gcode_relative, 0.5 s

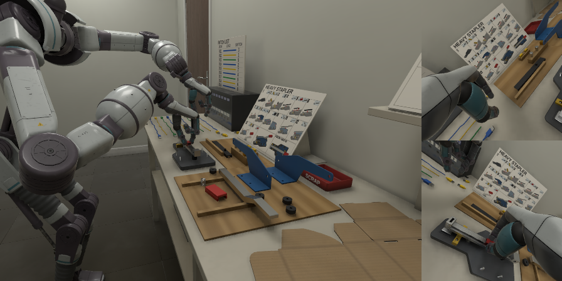R 587 -131 74, 7 -3 -100, 98 16 6, 0, tips 22 45 154, 24 73 156, 9 55 85. L 668 108 135, 0 0 -100, -99 17 0, 13, tips 22 -35 154, 23 -81 155, 9 -54 93. Camera 533 -1143 385, 14 95 -30, 99 -14 0

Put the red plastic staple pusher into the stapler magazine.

T1 G91 G1 X-0.1 Y-1.2 Z-3.2 A1.0 B0.4 C0.0 S0.4
T2 G91 G1 X0.0 Y-0.2 Z0.0 A0.0 B0.0 C0.0 S13.1
